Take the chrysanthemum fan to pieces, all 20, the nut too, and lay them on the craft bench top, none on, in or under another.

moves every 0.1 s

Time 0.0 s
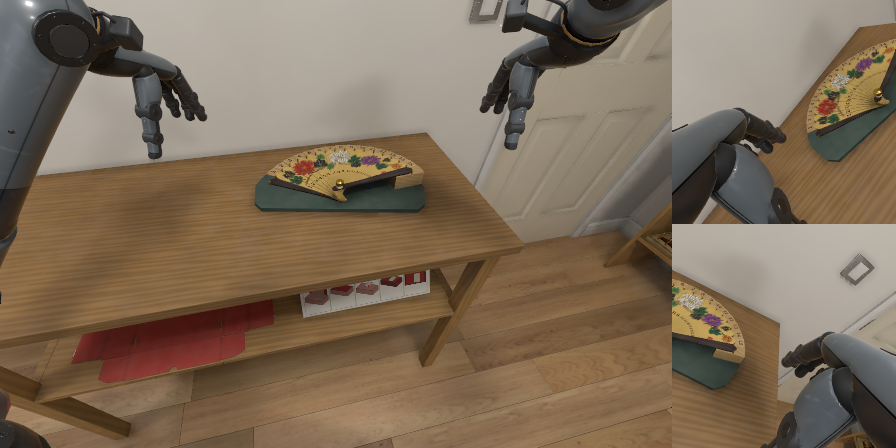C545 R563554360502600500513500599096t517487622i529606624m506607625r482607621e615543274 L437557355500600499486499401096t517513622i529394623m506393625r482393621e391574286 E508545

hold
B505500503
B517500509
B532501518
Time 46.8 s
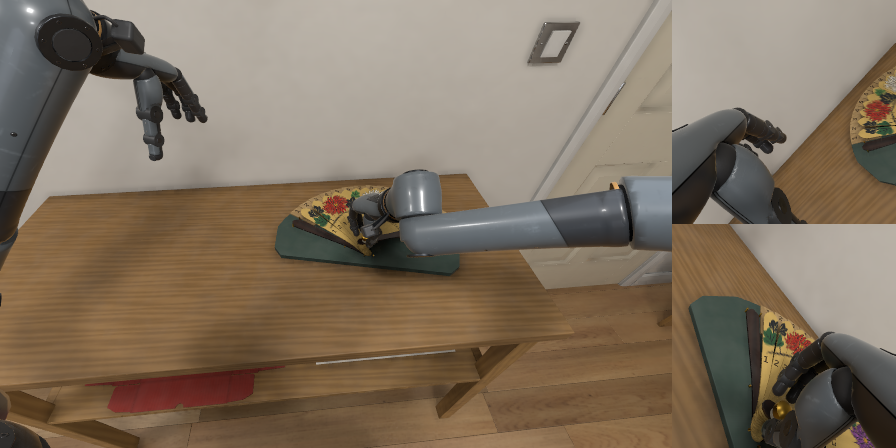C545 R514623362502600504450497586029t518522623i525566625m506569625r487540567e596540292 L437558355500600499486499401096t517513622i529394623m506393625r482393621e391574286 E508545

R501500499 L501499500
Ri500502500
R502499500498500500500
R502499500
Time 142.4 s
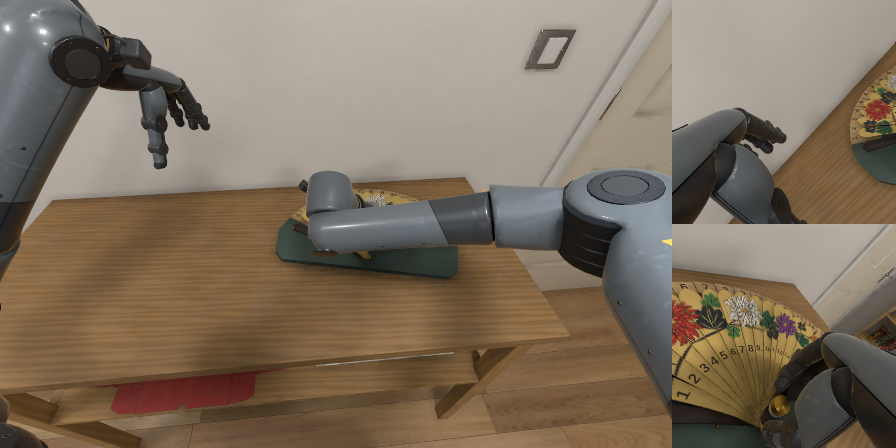C545 R515626364502600501582498558032t517522624i526571625m506571624r487540567e571553303 L437561355500600499486499401096t517513622i529394623m506393625r482393621e390576284 E508545

hold
R501500500
R502500501
R502500501
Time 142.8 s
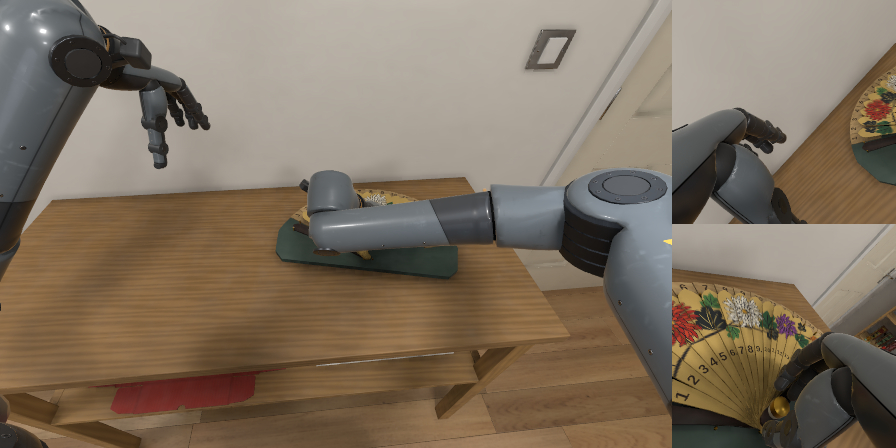C545 R516626365502600501582498558032t517522624i526571625m506571624r487540567e571553303 L437561355500600499486499401096t517513622i529394623m506393625r482393621e390576284 E508545

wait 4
R500500500
hold
hold
Rt501508500i499492500m500492500
Rt502515500
Rm500493500
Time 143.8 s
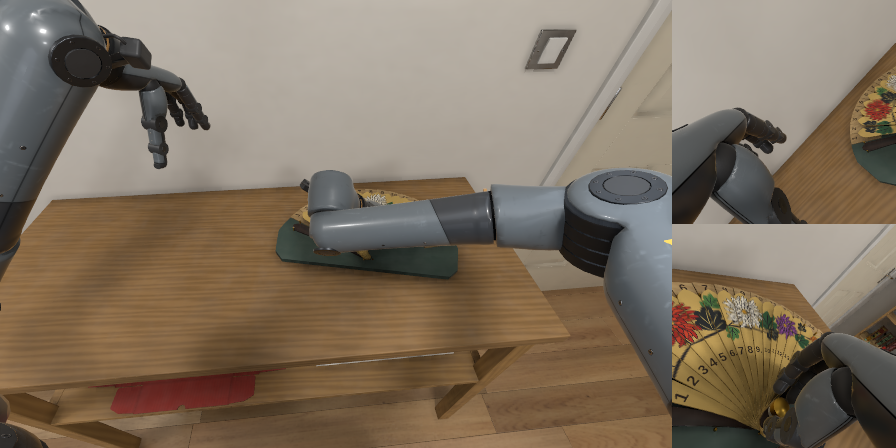C545 R516626365502600501581498558020t518529624i525565625m506565624r487540567e571553303 L437561355500600499486499401096t517513622i529394623m506393625r482393621e390576284 E508545

hold
Rt501510499i500498500
Rt502514498i500497500m500497500
R501501500t503516496i500495500m500496500
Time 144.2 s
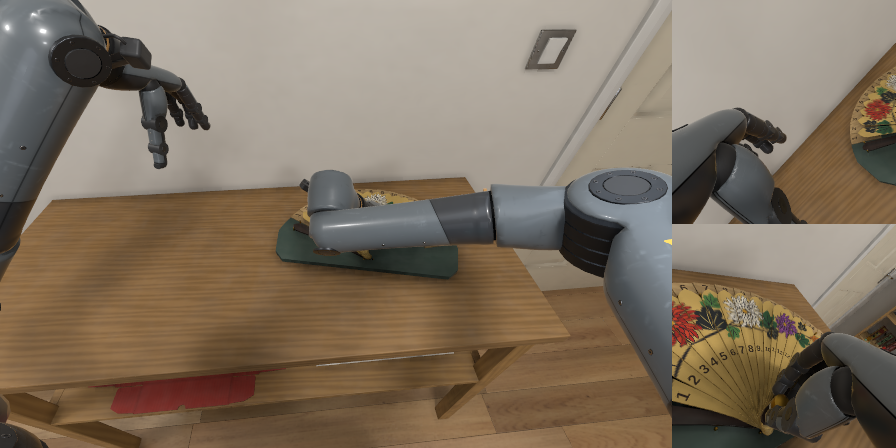C545 R516626365501600501581498558012t519536625i525565625m506564625r487540567e571553303 L437561355500600499486499401096t517513622i529394623m506393625r482393621e391576285 E508545

Rt503516495i499493499m500494499
Rt501511496i499491497m500492497
Rt500507497i499492497m500490496
hold
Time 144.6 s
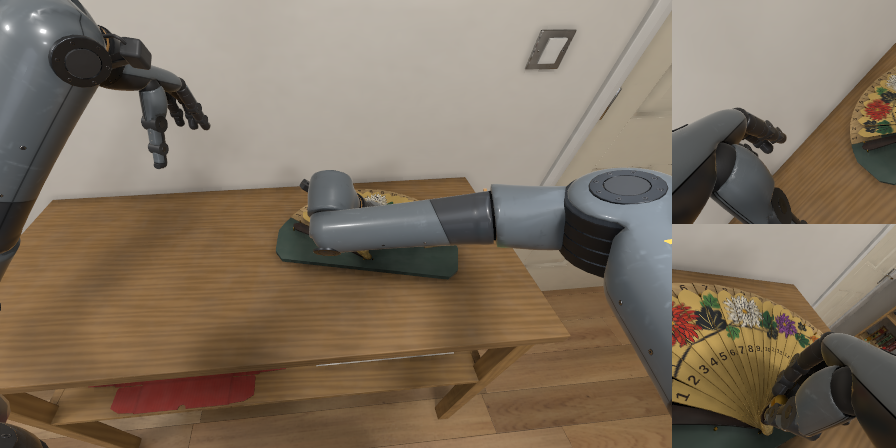C545 R516626365502600501581498558011t520535625i525563625m506562625r487540567e571553303 L437561355500600499486499401096t517513622i529394623m506393625r482393621e390576285 E508545

hold
hold
R499500499500494500500
R498500498500487499500
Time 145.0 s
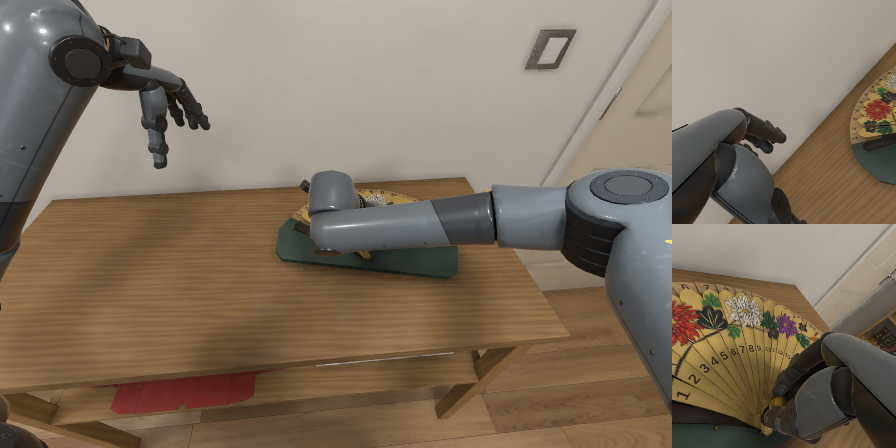C545 R516626364502600501579498561011t520534625i525562624m506560625r487540567e572553303 L437561355500600499486499401096t517513622i529394623m506393625r482393621e391576284 E508545

R498500498500479499500
R499500499500473500500
R500500499500471500500e523489493
R500500499500471499500
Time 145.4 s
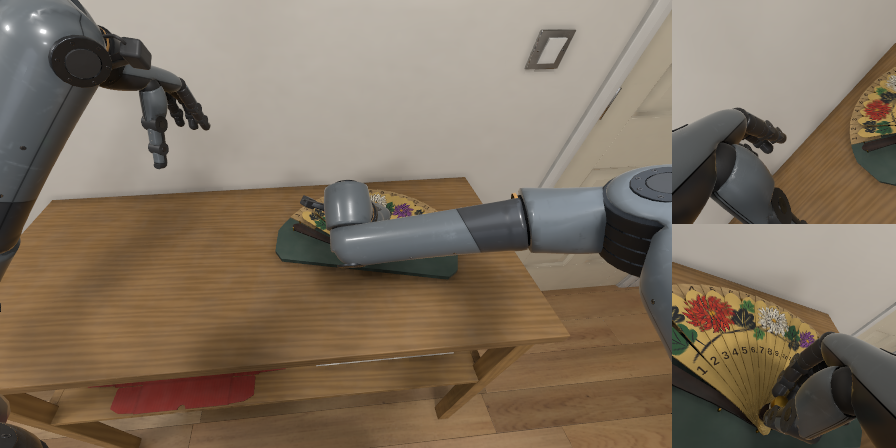C545 R515627364502600501552498585011t520534625i525562624m506560625r487540567e580550301 L437561355500600499486499401096t517513622i529394623m506393625r482393621e390576284 E508545

R500500499500471499500
R501500499499471500500
R501500499499470500500e521492489
R501500500500471500500
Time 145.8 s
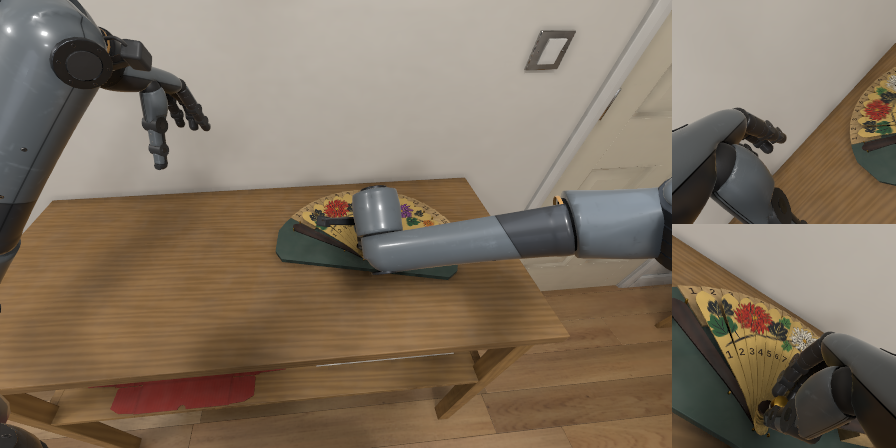C545 R514626363503600502509498600011t520534625i525562624m506560624r487540567e589546297 L437561355500600499486499401096t517513622i529394623m506393625r482393621e390576285 E508545

R501500500500471500500
R501500500500471500500e513491492
R501500500500471499500
R501500500500471499500
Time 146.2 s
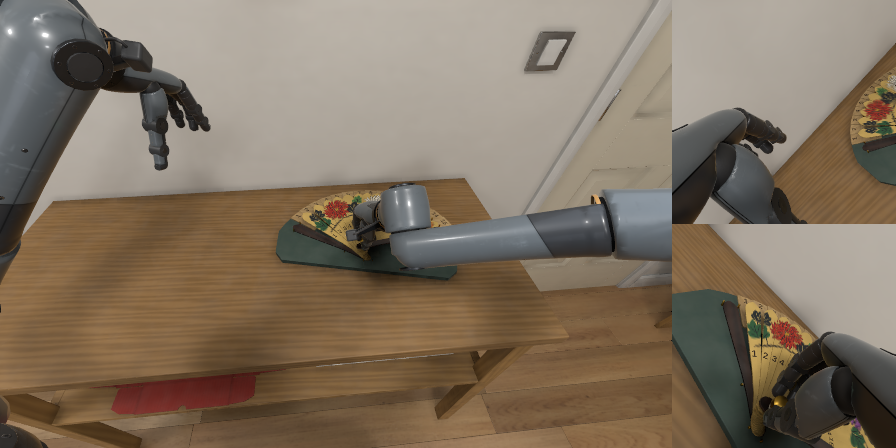C545 R515628362503600503466498594011t520534625i525562624m506560624r487540567e595544293 L437562355500600499486499401096t517513622i529394623m506393625r482393621e390577284 E508545

R501500500499470500500
R501500500499472500500
R502500501499478500500
R501500500500483500500e483475504
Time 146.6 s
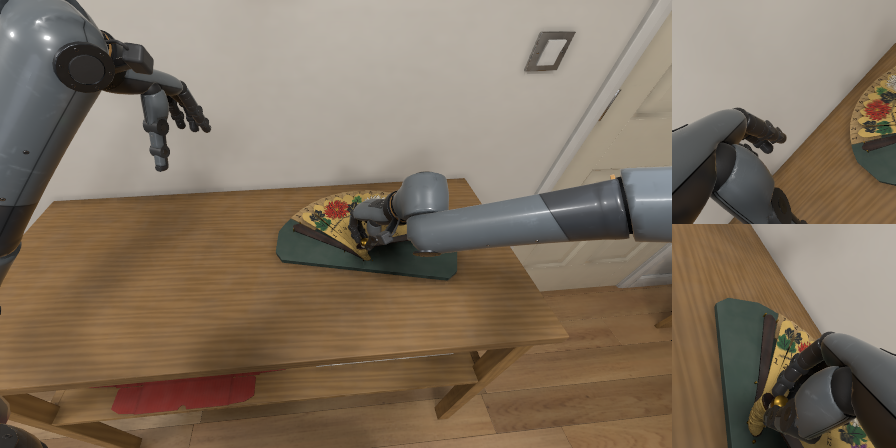C545 R515627361502600503431499572011t521534625i525562624m506559624r487540567e593536293 L437562355500600499486499401096t517513622i529394623m506393625r482393621e390577284 E508545

R500500500500486499500
R501500501500487499500e479479504
R501500501500486499500e496501502
R500500500500483499500
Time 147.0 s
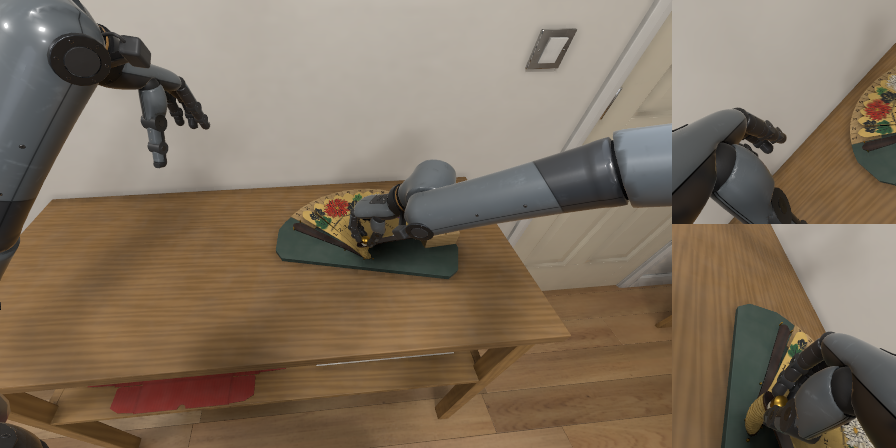C545 R516626362502600505417499556011t521534625i525562624m506559624r487540567e588528294 L437561355500600499486499401096t517513622i529394623m506393625r482393621e391576285 E508545

R501500499499482499500
R502500500499480499500
R501500500500475499500
R500500500500471500500
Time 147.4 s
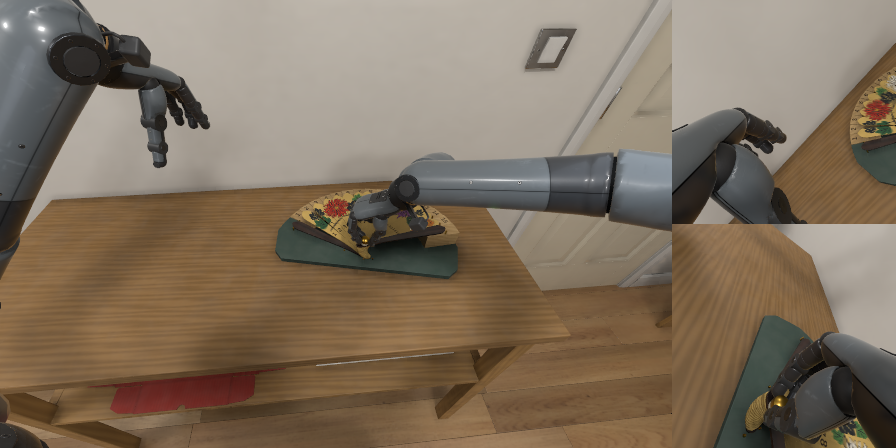C545 R516626361502600505404501528011t521534625i525562624m506559624r487540567e593543294 L437561355500600499486499401096t517513622i529394623m506393625r482393621e390576285 E508545

R500500500500470500500
R500500501500470499500
R500500501500470499500e476514512
R500500500500471499500
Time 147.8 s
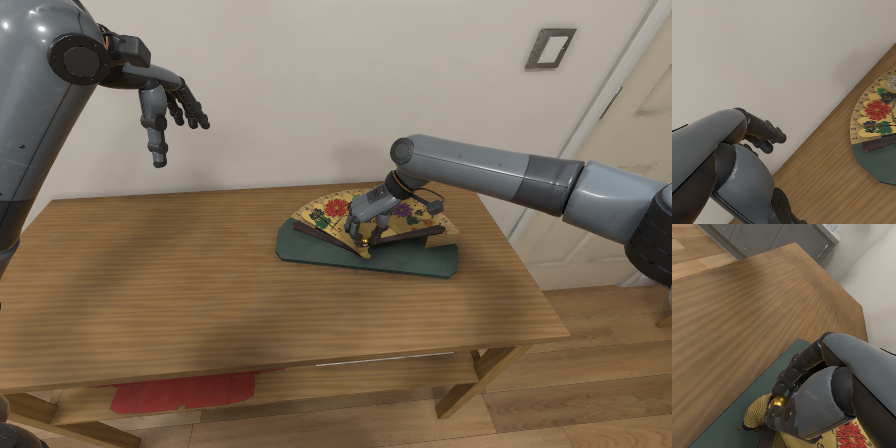C545 R517626361500600505401501483011t521534625i525562624m506559624r487540567e586553298 L437561355500600499486499401096t517513622i529394623m506393625r482393621e390576285 E508545

R500500500500471499500
R500500500500473499500
R500500500500479499500
R500500500500486499500
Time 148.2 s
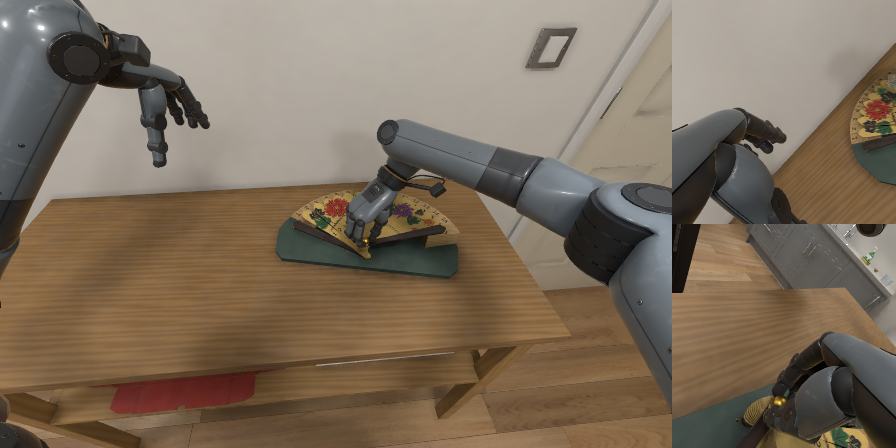C545 R517626361499600505415501447011t521534625i525562624m506559624r487540567e575556302 L437561355500600499486499401096t517513622i529394623m506393625r482393621e391575285 E508545

hold
hold
hold
hold
R500499500
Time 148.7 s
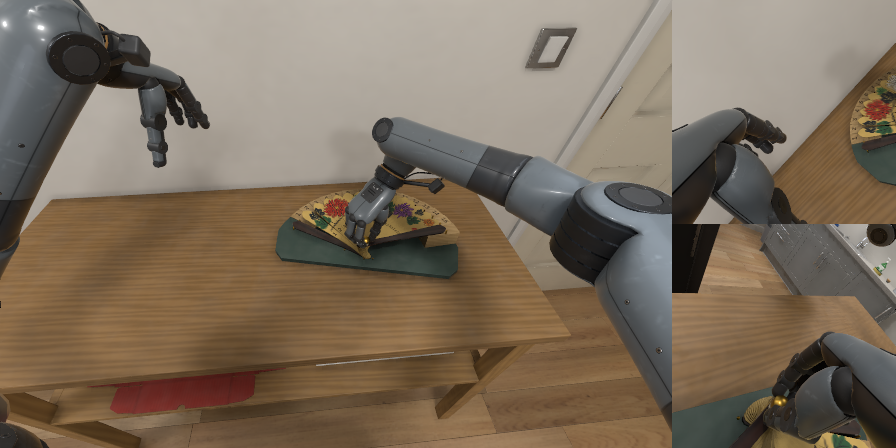C545 R517626361499600504418502442010t521534625i525562624m506559624r487540567e573557302 L437560355500600499486499401096t517513622i529394623m506393625r482393621e390575285 E508545

R500498500
R500498500
R500497500
hold
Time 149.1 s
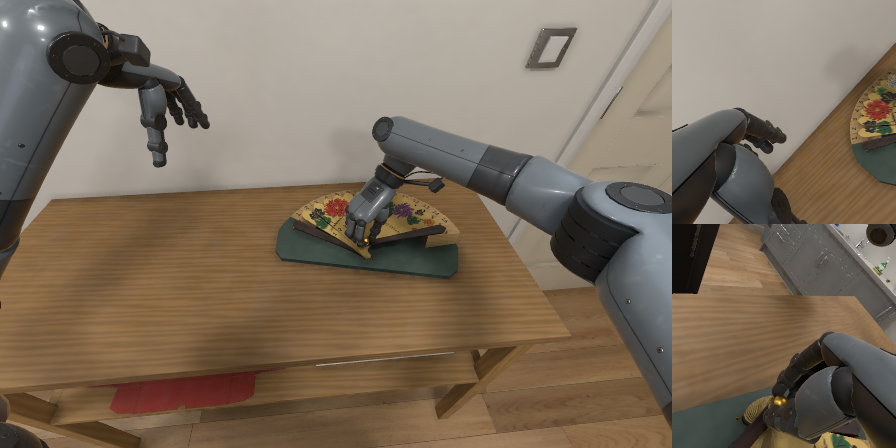C545 R518625361499600504418502443011t521534625i525562624m506559624r487540567e573556302 L437561355500600499486499401096t517513622i529394623m506393625r482393621e390575285 E508545

hold
hold
hold
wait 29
R500501500
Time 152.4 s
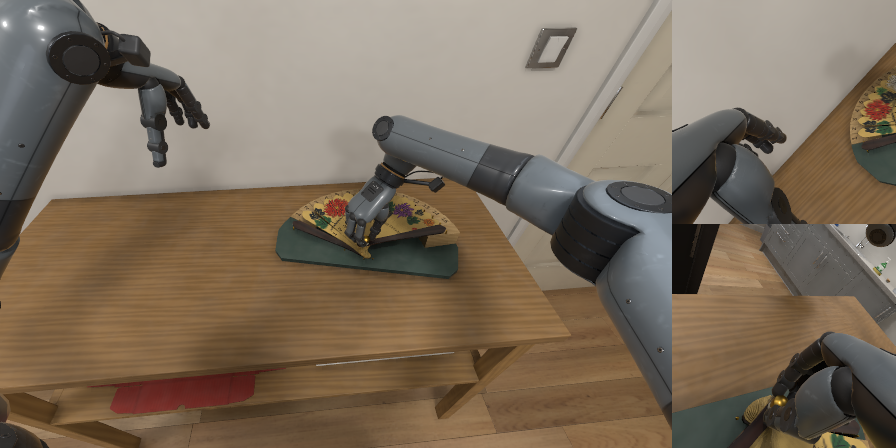C545 R517625361499600504418502443011t521534625i525562624m506559624r487540567e573556302 L437561355500600499486499401096t517513622i529394623m506393625r482393621e390575285 E508545

R500503500
hold
hold
hold
Rt499502500i500501500m500501500
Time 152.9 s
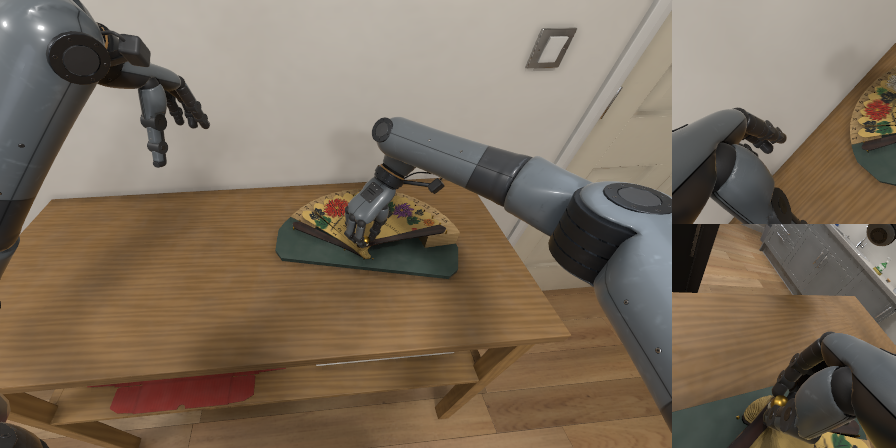C545 R517626361499600504418502442010t521534625i525562624m506559624r487540567e572557302 L437561355500600499486499401096t517513622i529394623m506393625r482393621e390576285 E508545

Rt500499500i500499500m500499500
R500500499i500501500m500501500
R499500499500501500500t500499500i500501500m500501500e500496500
R499500499500507500500t500498500i500502500m500502500
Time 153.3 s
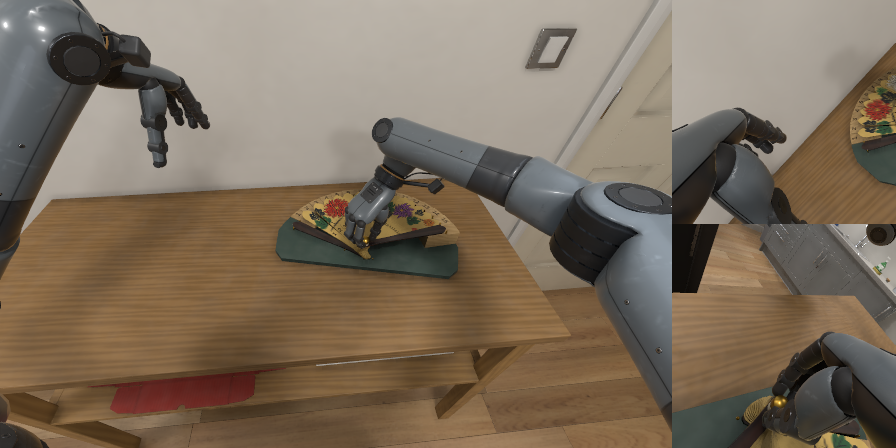C545 R517626361499600504418502443014t521532625i525564625m506561625r487540567e573557302 L437561355500600499486499401096t517513622i529394623m506393625r482393621e390576284 E508545

R500499499500514500500t500497500i500503500m500503500 L500500499
R501500499500524501500t499490499i501508500m500509500 L501500499
R501499500500531501500t498491499i501508500m500510500e534490489
R501499499500534501500t497494499i500505500m500506500 Le500501502
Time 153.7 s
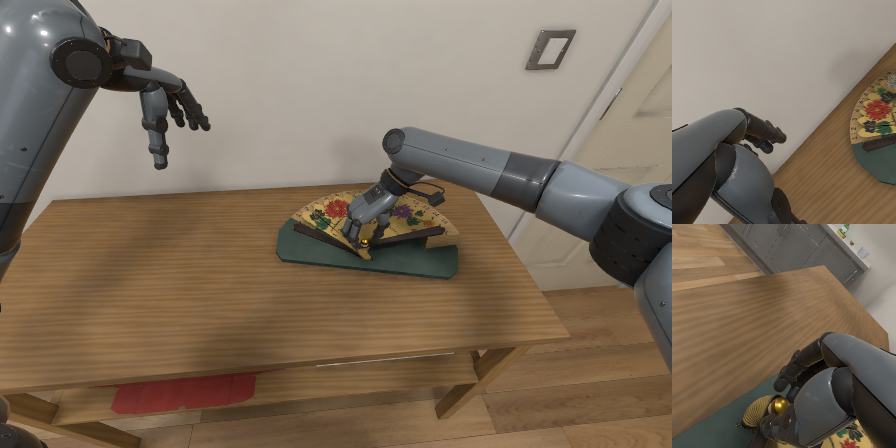C545 R517625361501600505404502473030t520524624i526571625m506569625r487540567e583553299 L437560355500600499486499401096t517513622i529394623m506393625r482393621e390576285 E508545

R500499499500535501500i500500499
R498498499501534501500i500499500
R498500499501533501500t499500500i500499500 L499501499
R499500500501530501500
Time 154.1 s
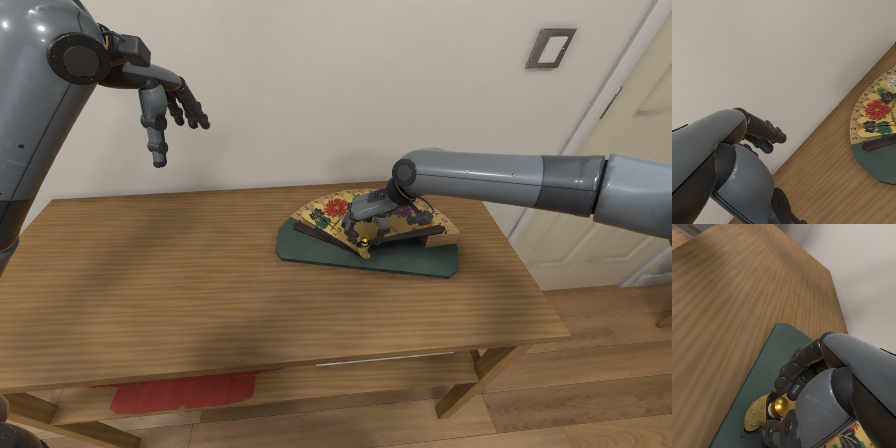C545 R516625361502600504403501525033t517522624i526571625m506571625r487540567e592543295 L437561355500600499486499401096t517513622i529394623m506393625r482393621e390575285 E508545

R500500500501527501500
R500500500501524501500
R500499500500521501500e489472500
R499500498500519501500e502495498
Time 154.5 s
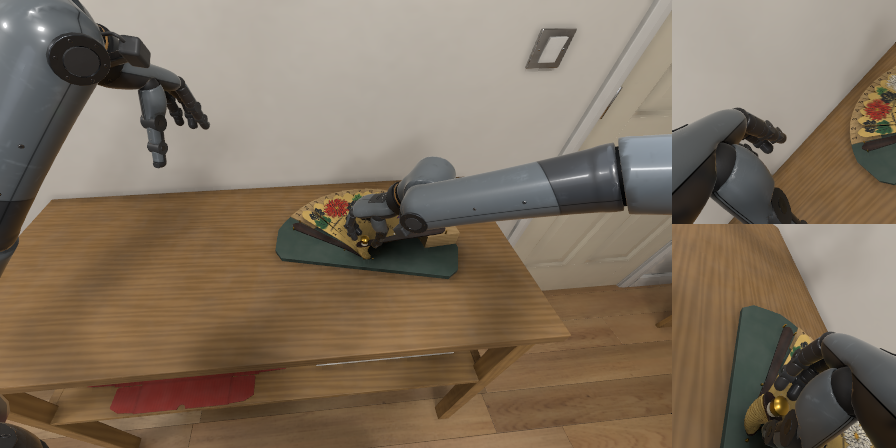C545 R515626361503600504419500558033t517522624i526571625m506571625r487540567e589530294 L437561355500600499486499401096t517513622i529394623m506393625r482393621e390576284 E508545

R499501498500519501500
R500502500500523501500
R501500502501529501500
R500499501501533501500
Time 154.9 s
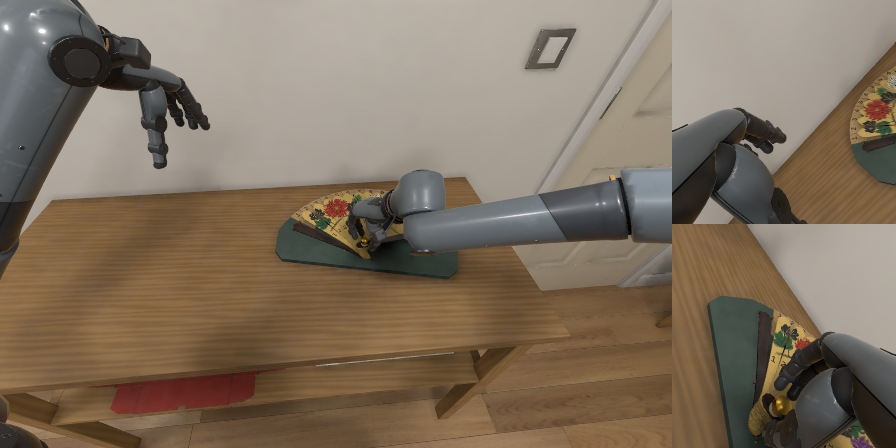C545 R515626361503600503444500583033t517522624i526571625m506571625r487540567e595540292 L437561355500600499486499401096t517513622i529394623m506393625r482393621e390576284 E508545

R499498501501535501500
R499499501501535501500e492513507
R499501500501534501500 Le500500500
R499501501501534501500e481508511
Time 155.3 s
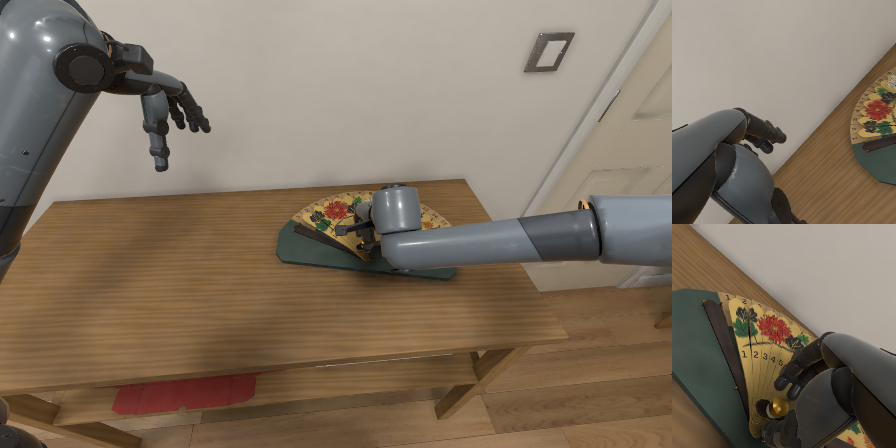C545 R514627363502600503493497600033t517522624i526571625m506571625r487540567e593548295 L437562355500600500486500401096t517513622i529394623m506393625r482393621e390576284 E508545

R499502500500534500500
R499499501500534500500
R499500500500535500500
R500501500500535500500e472508511
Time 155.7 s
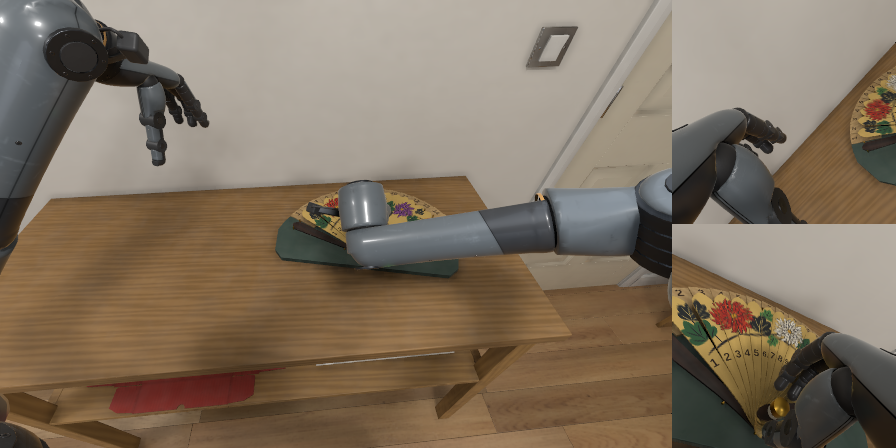C545 R515625364502600502543497590033t517522624i526571625m506571625r487540567e583550299 L437560355500600499486499401096t517513622i529394623m506393625r482393621e390575285 E508545

R500501500499534501500 Le500499498
R500501500499531500500
R499500500500524500500
R500502498500515500500
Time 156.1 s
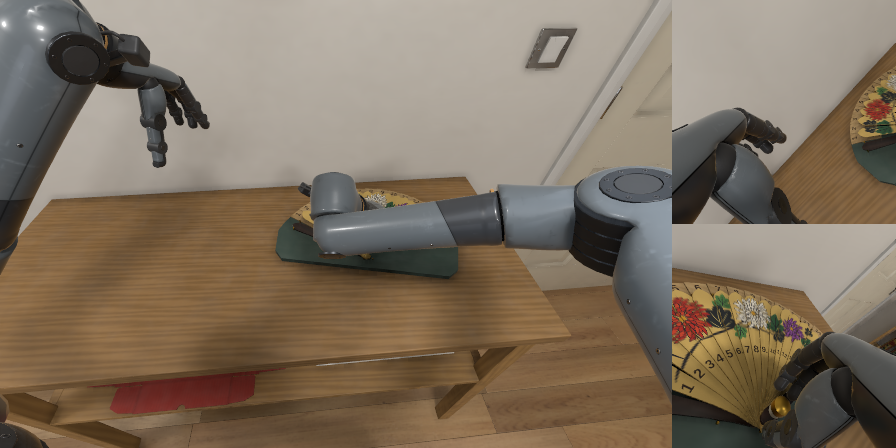C545 R515626364501600501578498562033t517522624i526571625m506571625r487540567e573553303 L437561355500600499486499401096t517513622i529394623m506393625r482393621e390575284 E508545

hold
hold
hold
hold
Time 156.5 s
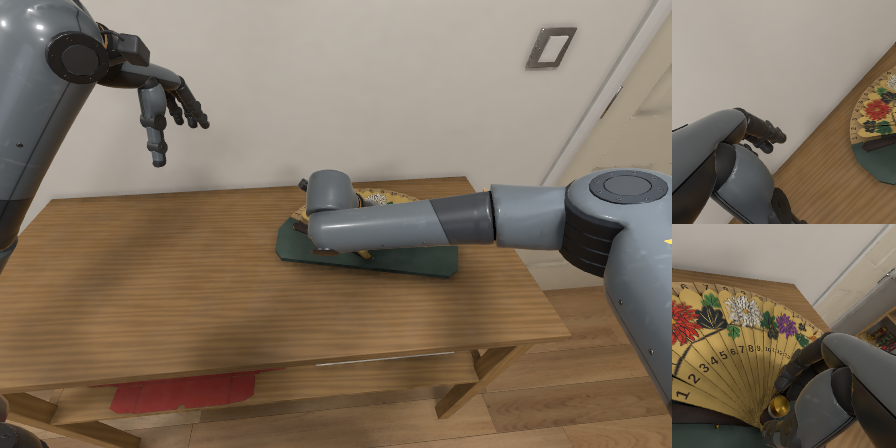C545 R515626364501600501581498558033t517522624i526571625m506571625r487540567e571553303 L437560355500600499486499401096t517513622i529394623m506393625r482393621e390575285 E508545

Rt502515500i499492500m500491500
hold
hold
Rt501506500
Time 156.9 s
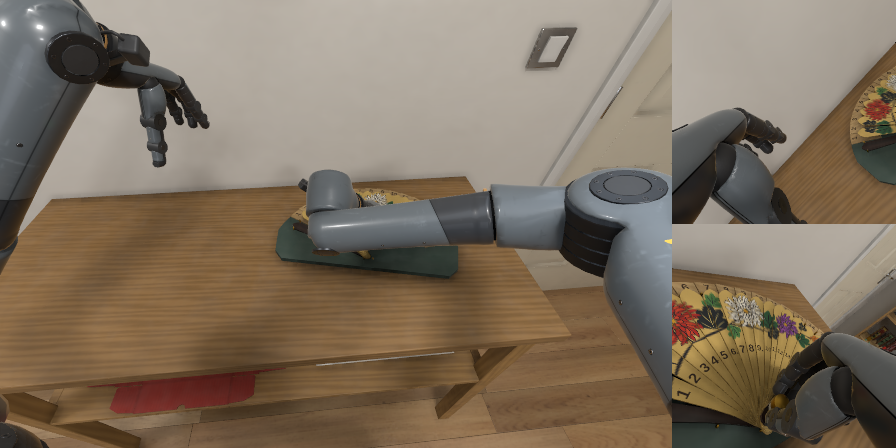C545 R515625364501600501581498558013t519534625i525565625m506563625r487540567e571553303 L437560355500600499486499401096t517513622i529394623m506393625r482393621e390575285 E508545

Rt501507499i500497500m500498500
Rt502511497i500495500m500497499
Ri499493499m500496498
Rt501509497i499491498m500495498
Rt501508497i499490497m500494498
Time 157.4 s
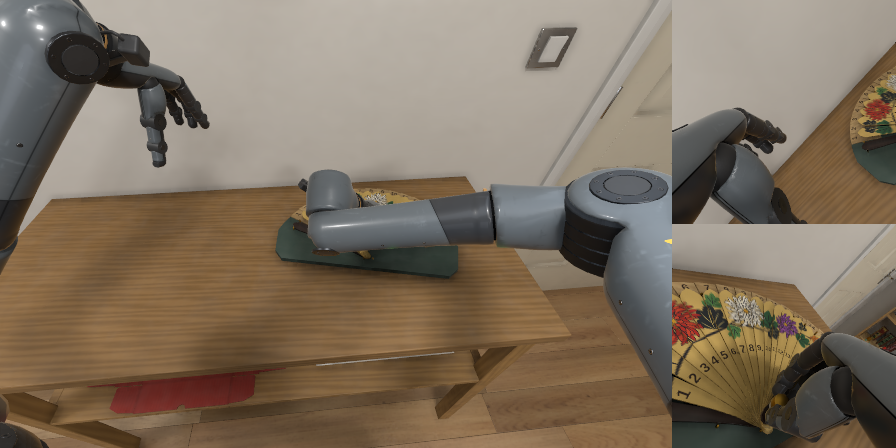C545 R515626364502600501581498558011t519535624i525564626m506562625r487540567e571553303 L437560355500600499486499401096t517513622i529394623m506393625r482393621e390575284 E508545

Rt501507497i499492497m500494497
hold
hold
hold
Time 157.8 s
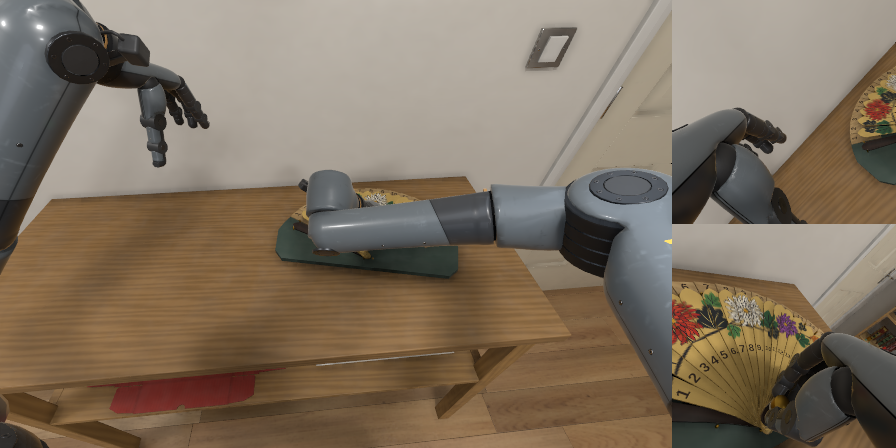C545 R515626364501600501581498558011t519534624i525562624m506560624r487540567e571553303 L437560355500600499486499401096t517513622i529394623m506393625r482393621e390575284 E508545

R500499499500494500500
R500499499500487499500
R501499499500479499500
R501500499500474500500
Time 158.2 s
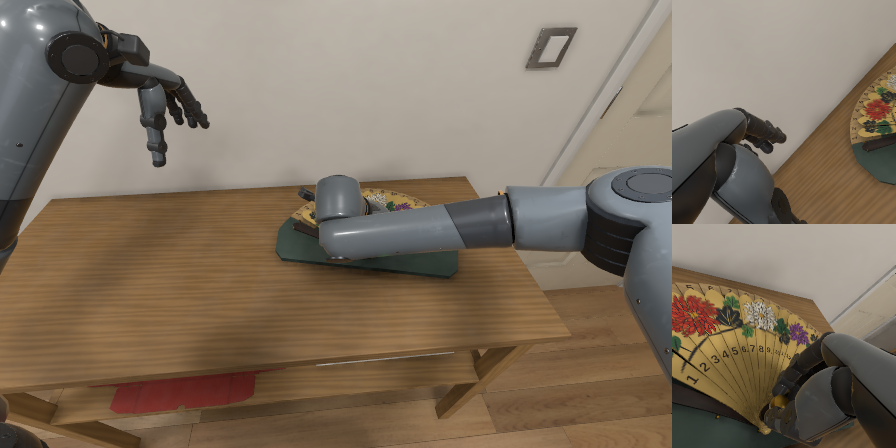C545 R515626364502600501565497576011t520534624i525562624m506560623r487540567e576552302 L437560355500600499486499401096t517513622i529394623m506393625r482393621e390575284 E508545

R501500499499471500500
R501499499499470499500
R501499499500471499500e522491491
R500500499500471500500
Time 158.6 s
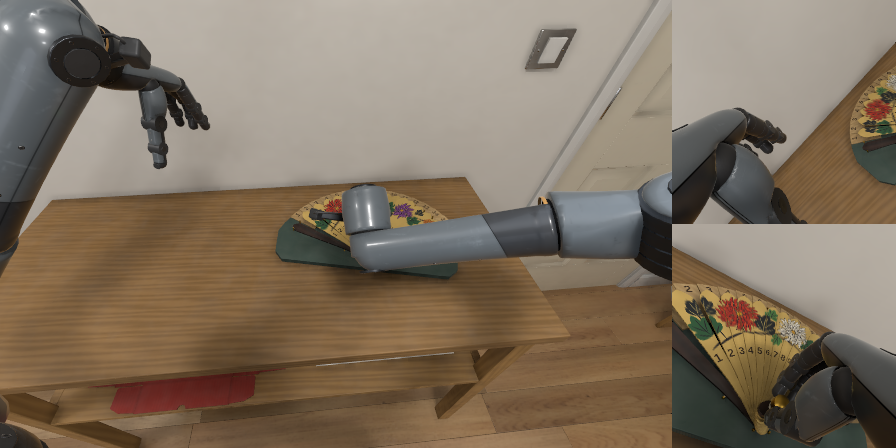C545 R515627363503600502526498596011t520534624i525562624m506560623r487540567e586550298 L437562355500600499486499401096t517513622i529394623m506393625r482393621e390576284 E508545

R500499500500471500500
R501500500500471500500e518492490
R501499500500470500500 Le501502502
R500499500500470500500
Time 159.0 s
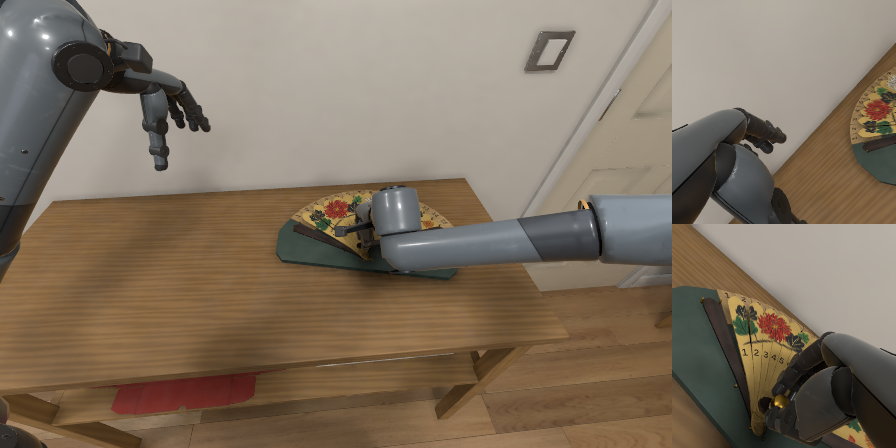C545 R515627362503600503481498598010t520534624i525562624m506560623r487540567e594546294 L437562355500600499486499401096t517513622i529394623m506393625r482393621e390576284 E508545

R501499500499471500500
R501498501499471500500e505484495
R501500500500471499500
R500499500500471499500
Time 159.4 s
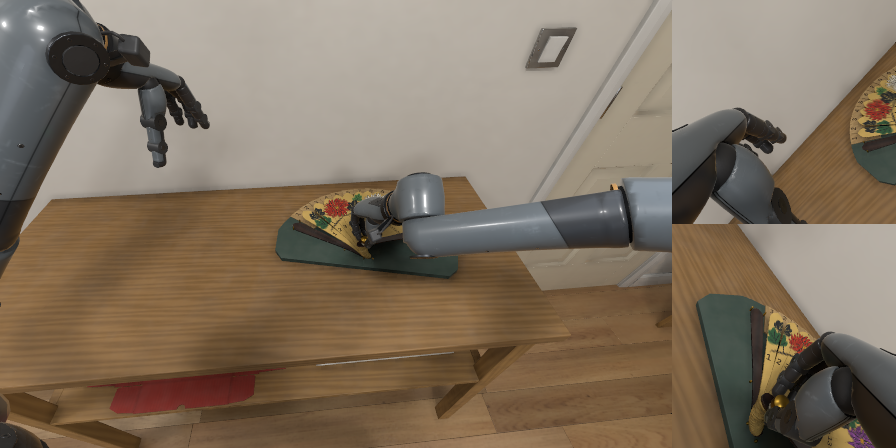C545 R515626361503600504441499581010t520534624i525562624m506560623r487540567e596541292 L437560355500600499486499401096t517513622i529394623m506393625r482393621e390576285 E508545

R500499500499475500500
R501499501499479500500
R501499502500481499500e486483505
R500498501501480499500e499505503
